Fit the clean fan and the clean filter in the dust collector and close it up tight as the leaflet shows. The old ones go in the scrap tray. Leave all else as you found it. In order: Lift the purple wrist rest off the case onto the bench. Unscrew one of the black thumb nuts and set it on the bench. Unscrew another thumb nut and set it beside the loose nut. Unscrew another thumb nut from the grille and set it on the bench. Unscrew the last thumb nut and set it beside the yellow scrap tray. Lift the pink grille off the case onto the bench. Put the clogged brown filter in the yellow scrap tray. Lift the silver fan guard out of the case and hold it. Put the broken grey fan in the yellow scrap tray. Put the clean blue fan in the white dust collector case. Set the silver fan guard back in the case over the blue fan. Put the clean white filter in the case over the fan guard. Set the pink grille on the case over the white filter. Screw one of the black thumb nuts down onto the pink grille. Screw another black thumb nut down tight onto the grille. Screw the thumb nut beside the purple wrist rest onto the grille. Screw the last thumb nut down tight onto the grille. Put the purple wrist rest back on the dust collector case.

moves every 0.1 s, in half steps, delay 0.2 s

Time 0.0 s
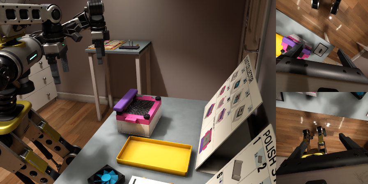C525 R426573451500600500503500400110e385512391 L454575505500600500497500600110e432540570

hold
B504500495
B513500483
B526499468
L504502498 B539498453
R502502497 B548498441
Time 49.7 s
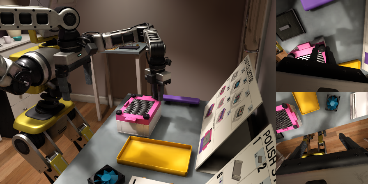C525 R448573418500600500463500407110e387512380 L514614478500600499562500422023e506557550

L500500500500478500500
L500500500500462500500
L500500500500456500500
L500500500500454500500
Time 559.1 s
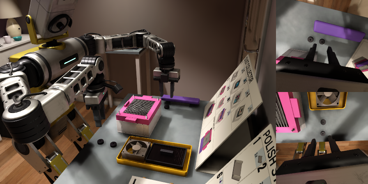C525 R458613434501600500490500401040e430567368 L526621495500600500593500464036e502568563

R491538500500472500500 L500528500
R493548501500482500500 L501526498
R496550500500492500500 L500524500
R496548500 L500520500
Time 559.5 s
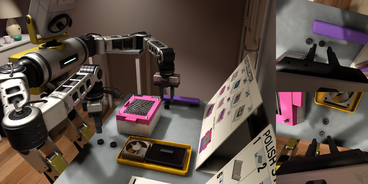C525 R456621434500600500513500401036e429572368 L526627495500600500593500464036e502570563

R497540501500500500500 L499514502
R500530500 L499510502
R500516500
L500502500
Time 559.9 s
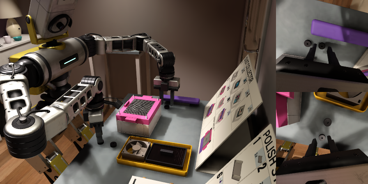C525 R455630434500600500515500401036e427577368 L526631495500600500593500464036e502572563

hold
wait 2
R501500498 L498502499
R503502499 L498504499
R502506501 L500506500
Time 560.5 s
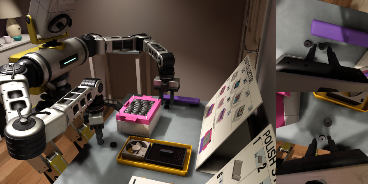C525 R455632434500600500515500401036e427578368 L526631495500600500593500464036e502572563

R500510500 L500508500
R500510500 L500510500
R500510500 L500510500
R500508500 L500510500
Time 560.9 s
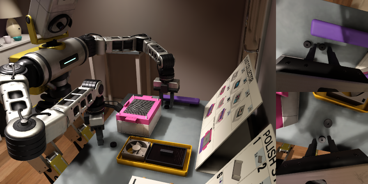C525 R456633434500600500515500401036e427579368 L525633495500600500593500464036e502573563

R501506498 L500508500
R501506498 L501506498
L501504498
R500502500
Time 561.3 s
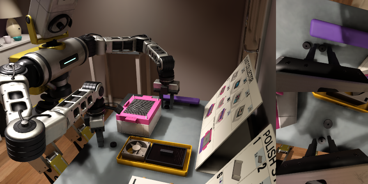C525 R456635434500600500515500401036e427580368 L525635495500600500593500464036e502574563

hold
L500500500
hold
R500500500500500500496 L500500500500500500496
hold
R500500500500500500496 L500500500500500500496
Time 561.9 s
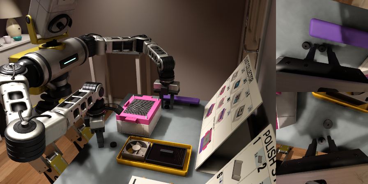C525 R456636434500600500515500401036e427580368 L526635495500600500593500464036e502574563

hold
R500500500500500500496 L500500500500500500496
hold
R500500500500500500496 L500500500500500500496
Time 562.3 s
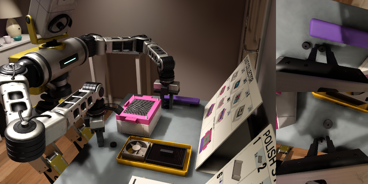C525 R456636434500600500515500401027e427580368 L526635495500600500593500464028e502574563

hold
R500500500500500500496 L500500500500500500496
hold
hold
L500500500500500500505
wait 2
L499490497
L499478497
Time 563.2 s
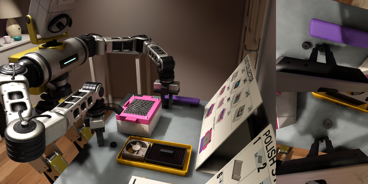C525 R456636434500600500515500401022e427580368 L526635495500600500593500464023e502574563

L500462500
L500450504
L499436502
L498426499e504464498
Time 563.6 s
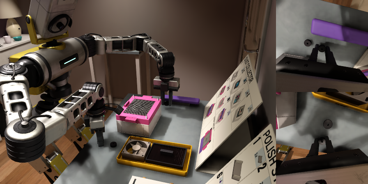C525 R456636434500600500515500401022e427580368 L526629495500600500593500464023e502572563

Re504492500 L497424498
L494428494
L486444480
L476464466
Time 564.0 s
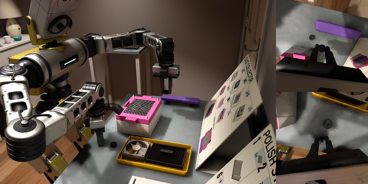C525 R456636434500600500515500401022e427580368 L525614495500600500593500464023e502566563

R500500500 L468480452
L464488443
L464496445
L470504455
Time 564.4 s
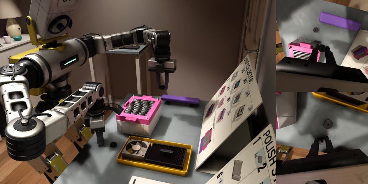C525 R456636434500600500515500401022e427579367 L520607488500600500593500464023e504562558

L484514472
L494520487
L498514496
hold
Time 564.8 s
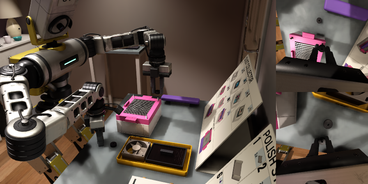C525 R456636434500600500515500401022e427579368 L514608478500600500593500464023e506562550

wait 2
L502500501
hold
L502502501
L503502499
L503504499
L502506501
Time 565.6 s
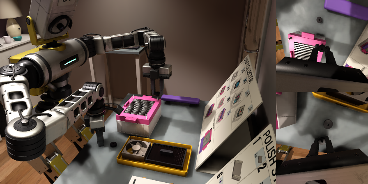C525 R456636434500600500515500401022e427579367 L514609478500600500593500464023e506563549

L502506501
L500506500
hold
L500504500
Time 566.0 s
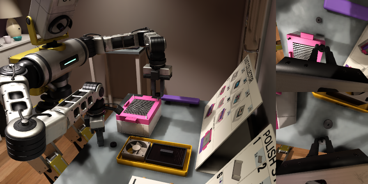C525 R456636434500600500515500401022e427579367 L514610478500600500593500464023e506563549

hold
hold
hold
hold
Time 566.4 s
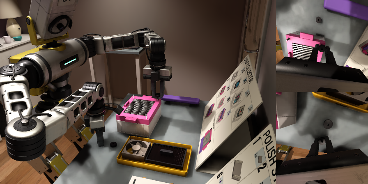C525 R456636434500600500515500401022e427579367 L514611478500600500593500464023e506564549

L498502499
L498504499
L500504500
L500504500
L500504500
L502504501
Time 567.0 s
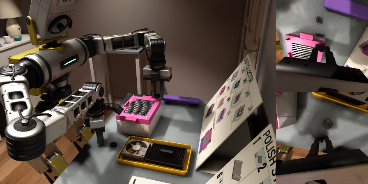C525 R456636434500600500515500401022e427579367 L514612478500600500593500464023e506564549

L502504501
L502506501
L502506501
L501506503
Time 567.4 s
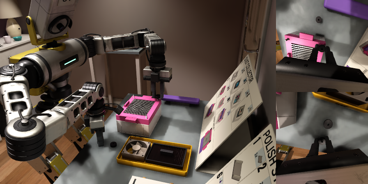C525 R456636434500600500515500401022e427579367 L514612478500600500593500464023e506564550

L501506503
L500500500
L502498501
hold
